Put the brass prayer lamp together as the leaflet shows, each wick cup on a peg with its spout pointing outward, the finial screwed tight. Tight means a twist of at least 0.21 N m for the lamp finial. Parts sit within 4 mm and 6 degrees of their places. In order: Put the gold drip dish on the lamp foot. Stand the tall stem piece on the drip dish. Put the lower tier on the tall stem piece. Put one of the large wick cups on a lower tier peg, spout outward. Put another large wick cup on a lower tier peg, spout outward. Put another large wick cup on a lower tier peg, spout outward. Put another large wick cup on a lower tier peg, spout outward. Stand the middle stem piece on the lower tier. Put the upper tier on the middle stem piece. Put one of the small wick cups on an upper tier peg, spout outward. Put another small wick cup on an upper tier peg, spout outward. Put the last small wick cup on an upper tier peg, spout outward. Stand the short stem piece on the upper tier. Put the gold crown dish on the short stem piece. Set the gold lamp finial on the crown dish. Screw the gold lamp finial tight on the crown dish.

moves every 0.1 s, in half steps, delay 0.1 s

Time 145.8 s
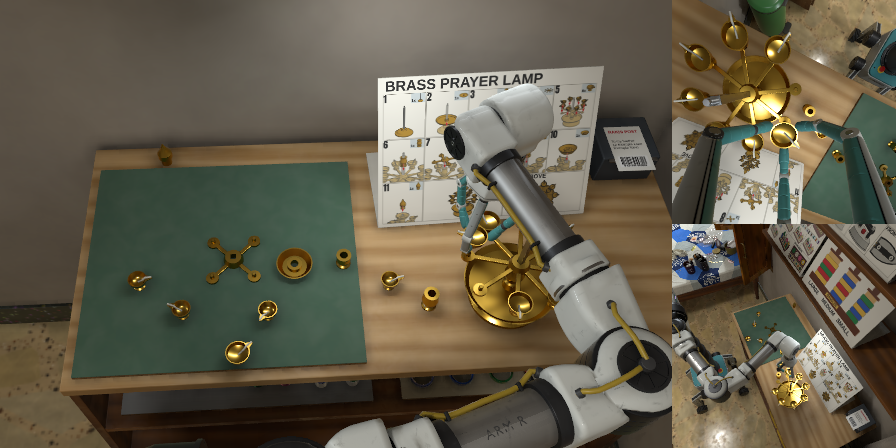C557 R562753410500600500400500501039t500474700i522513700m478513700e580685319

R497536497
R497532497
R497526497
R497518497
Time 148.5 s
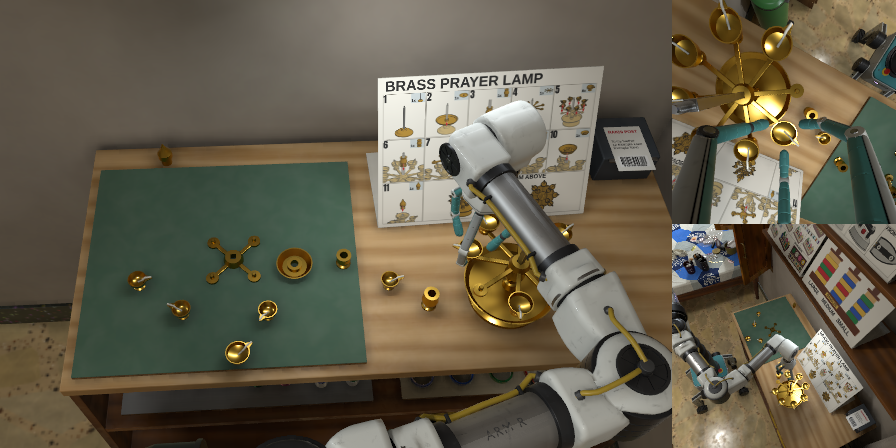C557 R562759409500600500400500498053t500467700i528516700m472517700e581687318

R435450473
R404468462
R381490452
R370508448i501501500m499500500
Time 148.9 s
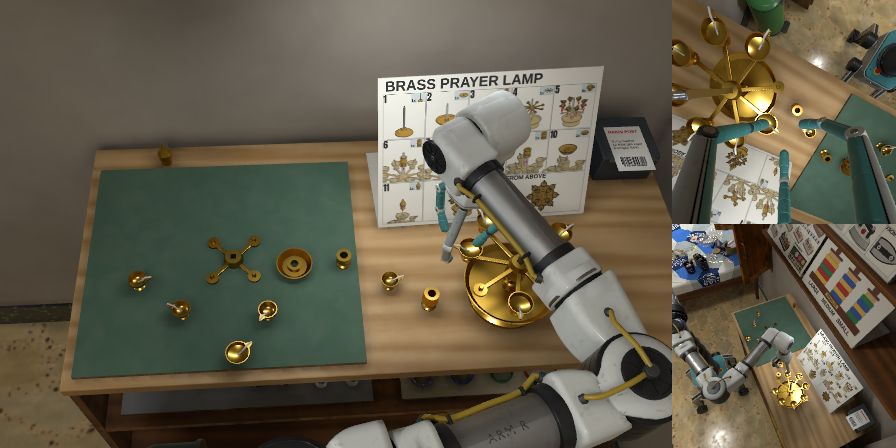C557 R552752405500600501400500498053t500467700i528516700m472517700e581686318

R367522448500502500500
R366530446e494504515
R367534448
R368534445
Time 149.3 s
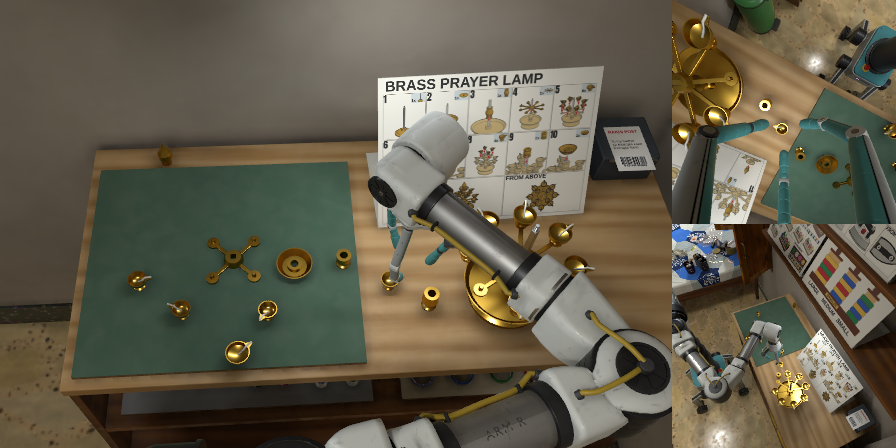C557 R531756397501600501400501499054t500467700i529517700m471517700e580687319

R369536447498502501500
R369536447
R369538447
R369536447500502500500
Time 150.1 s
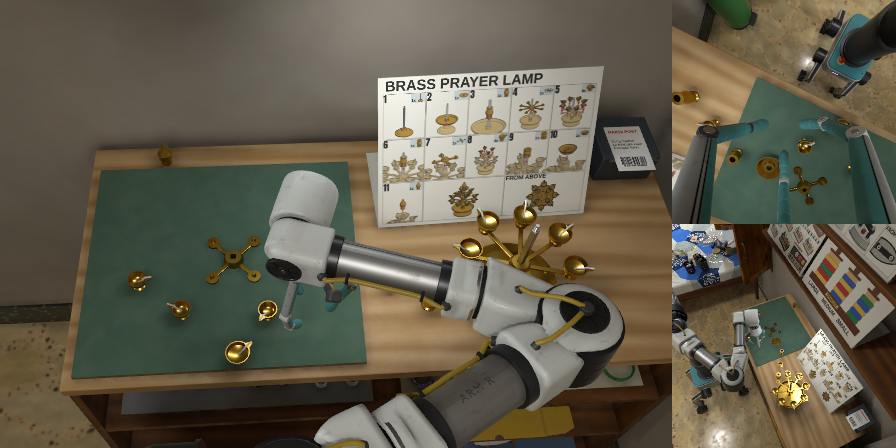C557 R490768381501600500400501500054t500467700i529517700m471517700e571693336

R373538448
R383538451500502503500
R400534460
R425532468
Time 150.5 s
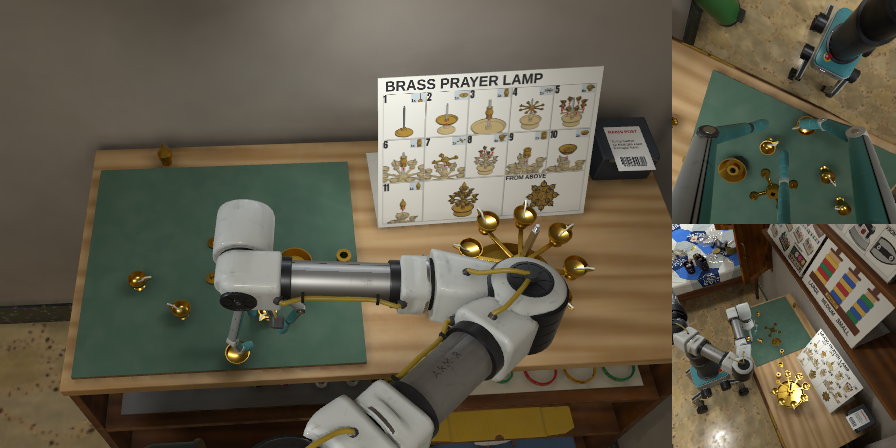C557 R471774373501600500400501501054t500467700i529517700m471517700e560700349

R451528478
R470524486
R484518493
R492512496
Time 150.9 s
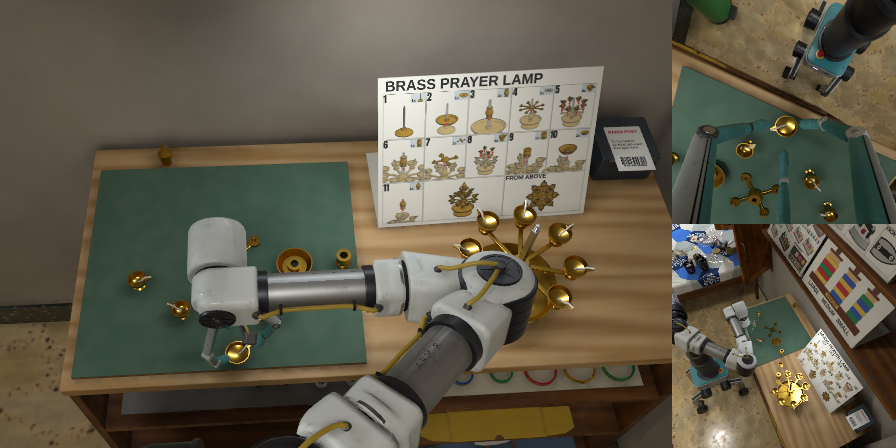C557 R463779370500600500400500501054t500467700i529517700m471517700e553705354

hold
R499502498
hold
hold
hold
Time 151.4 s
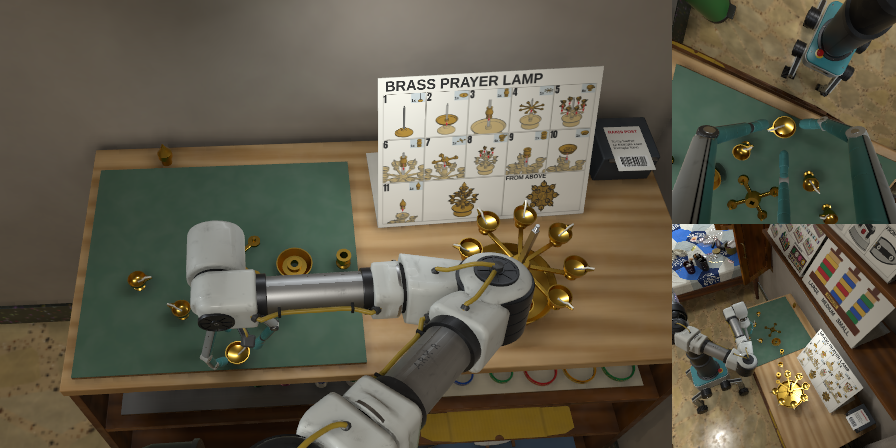C557 R463780370500600500400500501054t500467700i529517700m471517700e552707355

R499510498500498500500
R499522496e503504495
R499536496
R497542497500498500500t500504500i497498500m503498500
R499538498t500506500i495497500m505497500
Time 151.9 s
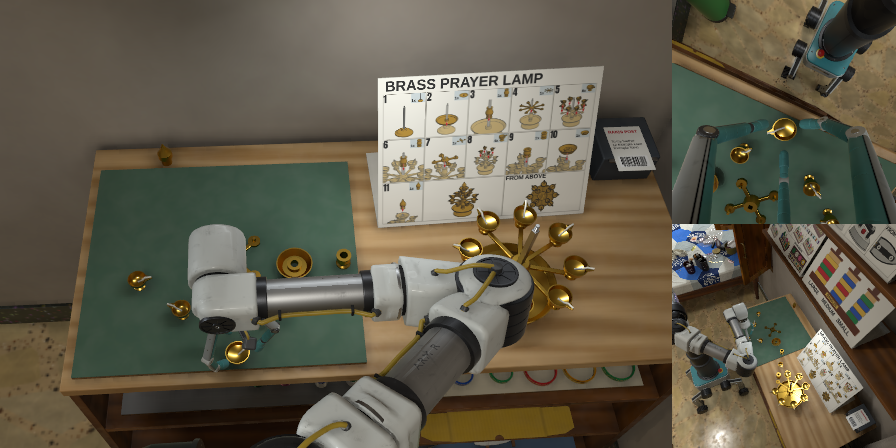C557 R463783370500600500400500500054t500467700i529517700m471517700e552707354

R499528498t500506500m505497500
Rt500504500i496497500m505497500
Rt500507498i493495498m508495498
Rt500501500i498499500m502499500
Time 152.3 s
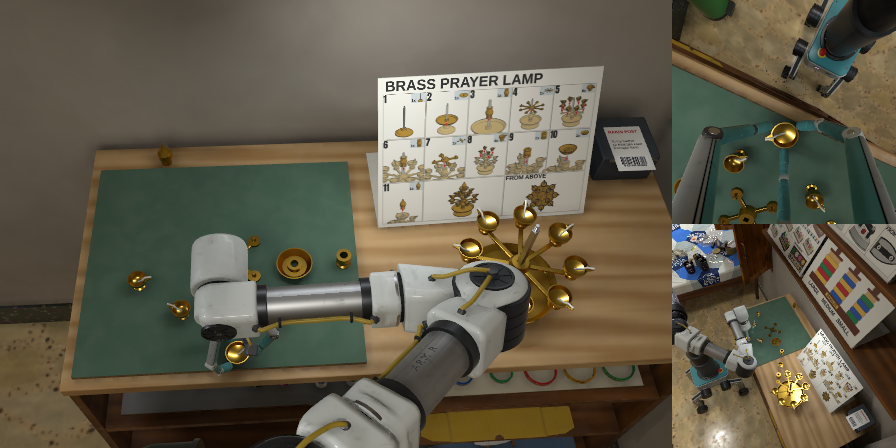C557 R463789370500600500400500500041t500474700i524514700m476514700e552710354

hold
hold
hold
R499492498
R499486498
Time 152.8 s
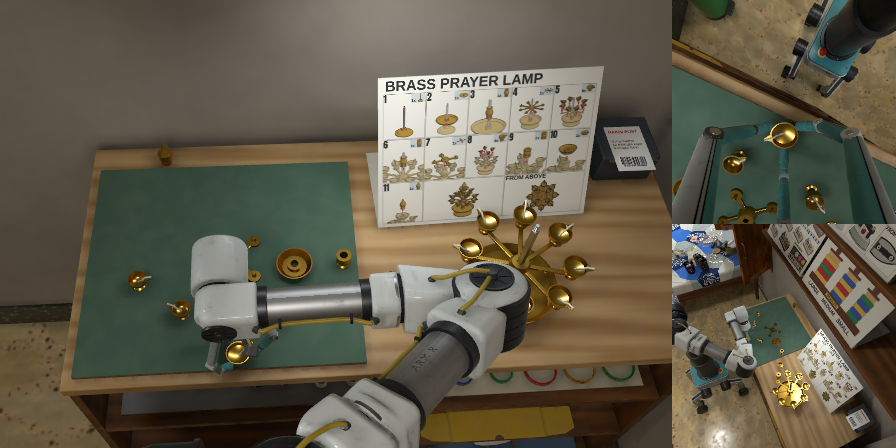C557 R463789370500600500400500500039t500475700i523513700m478513700e552710353

R499472498
R497462497
R497458497
R499462498
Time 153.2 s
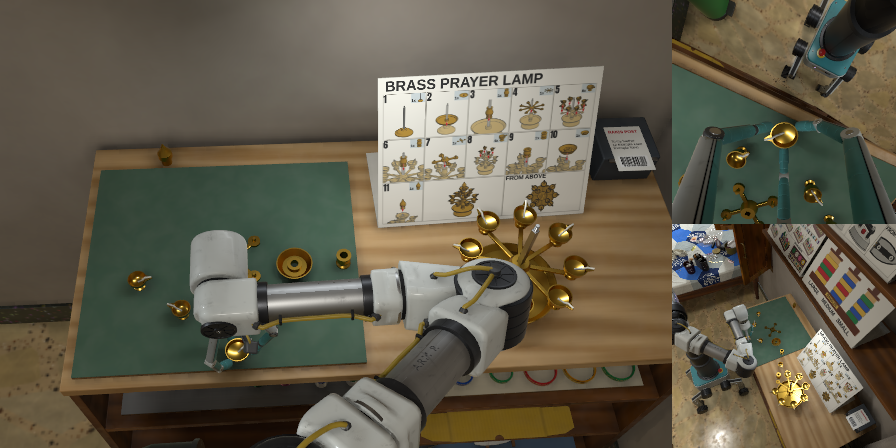C557 R463785370500600500400500500039t500474700i523513700m478513700e553709354

R499472498
hold
R497492497
hold
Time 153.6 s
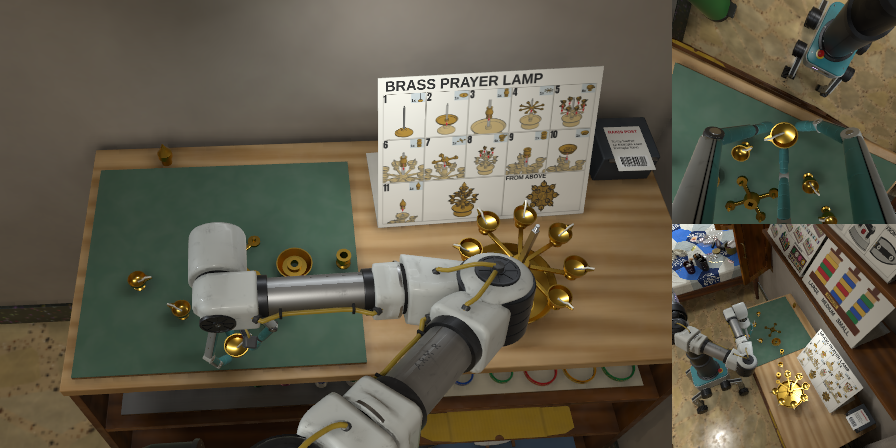C557 R463781370500600500400500500039t500474700i523513700m478513700e553706354

hold
hold
R514494501
R533488506502504499500
R567476513502522499500
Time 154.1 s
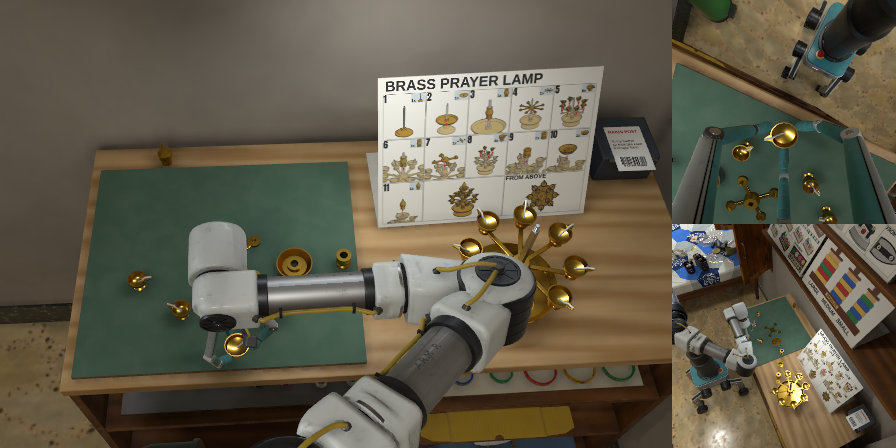C557 R464781370500600500400500500039t500474700i523513700m478513700e553706354

R592468518500542500500
R602464520500566500500
R598466519500580500500
R588470516500588500500e559466429
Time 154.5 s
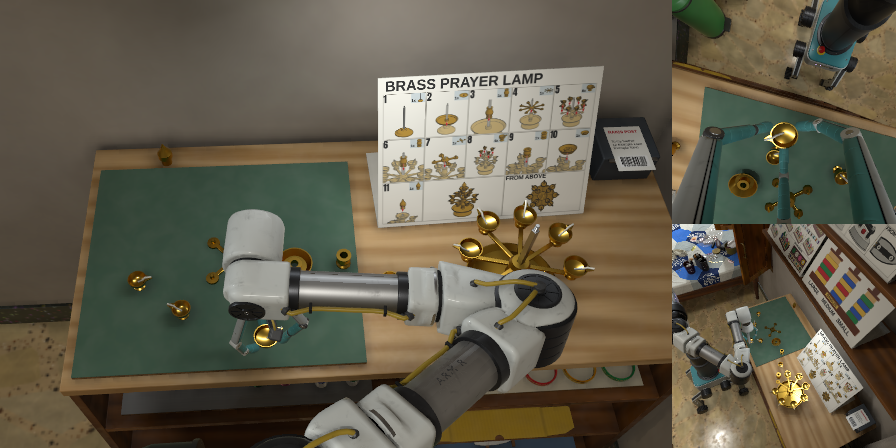C557 R477776373500600500403500523039t500474700i523513700m478513700e563702346

R582472516499592498500e552466434
R581472517499594498500e546468437
R581470517499594498500e544470436
R581470517500594500500e539474434
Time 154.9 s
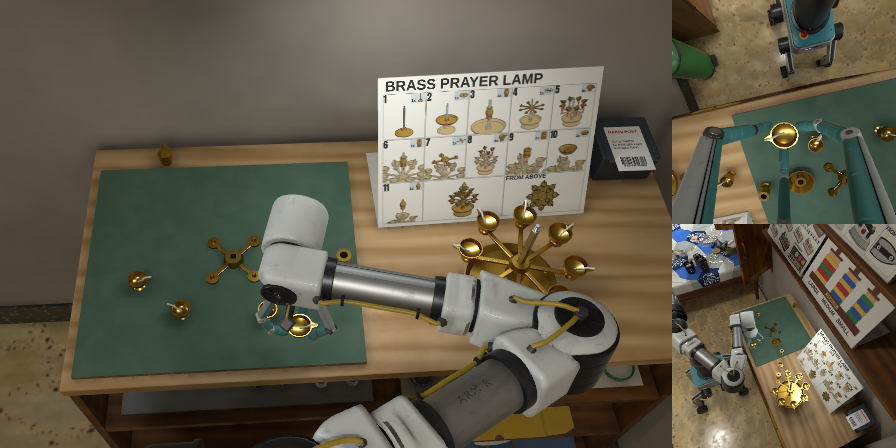C557 R491772376500600500426500567039t500474700i523513700m478513700e571697335

R582472516500592500500e536470437
R581472514500592500500
R581472514502592499500
R581470517502594499500
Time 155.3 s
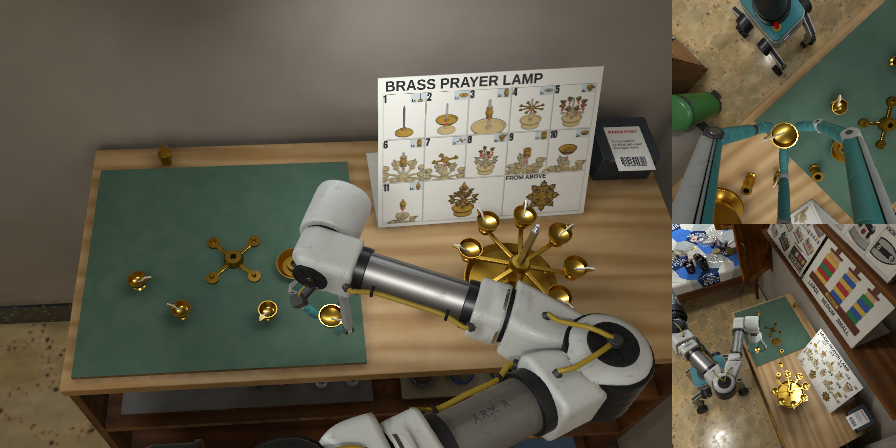C557 R504768379500600499468501595039t500474700i523513700m478513700e577692326

R581470514500594500500
R582472516500594500500
R582472516500592500500
R579472515499592498500
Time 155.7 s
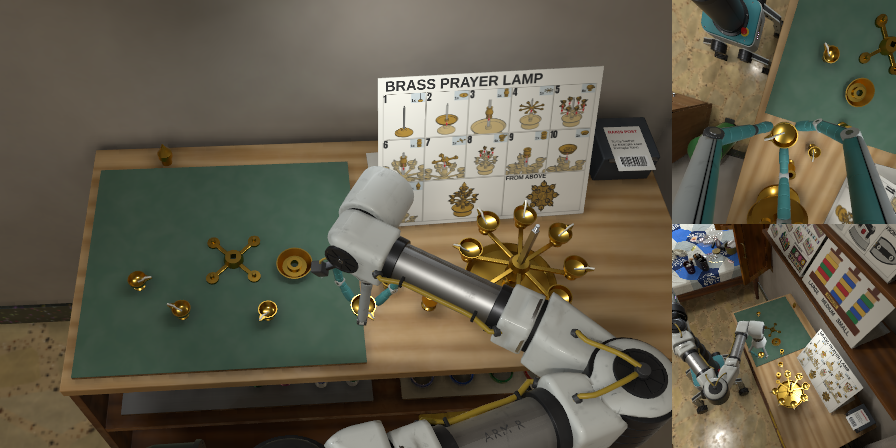C557 R517764382499600500519501598039t500474700i523513700m478513700e581689317

R581470517499592498500
R579470515499594498500
R582470516502594499500
R581470514502594499500
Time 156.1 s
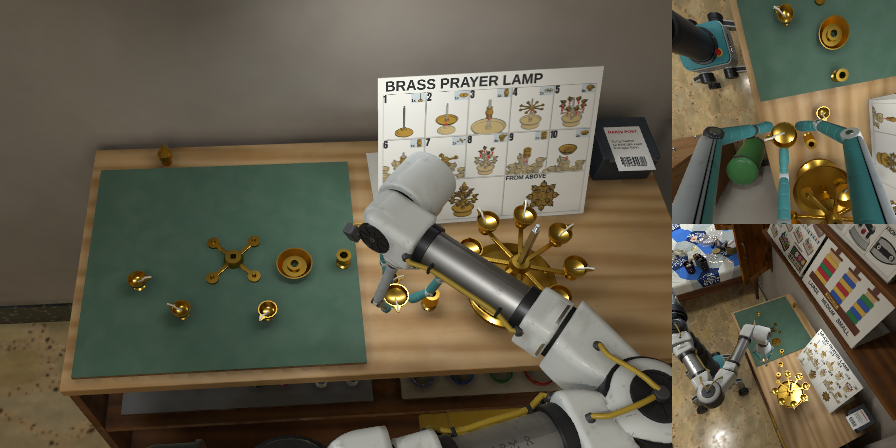C557 R530760385499600499564501577039t500474700i523513700m478513700e583687311

R581472514502594499500
R579472515500592500500
R582472516500592500500
R591468517500588500500
